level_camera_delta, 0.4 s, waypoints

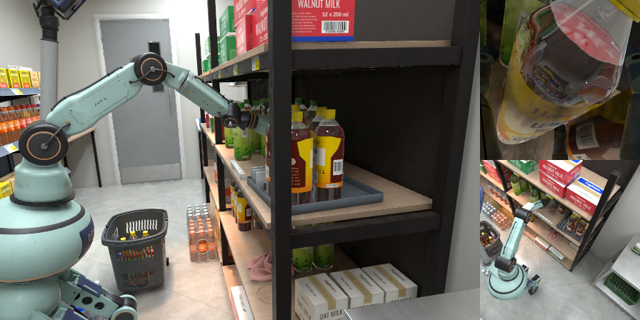R 195 192 1249, 93 31 18, 19 0 -98, 142, tips 0 -82 147, 71 41 147, -71 41 147. Base. Camera 1204, -1 24 97, 100 4 0

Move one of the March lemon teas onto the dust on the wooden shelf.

R500500500500500500450t500534507i476486505m524486505 B500500500
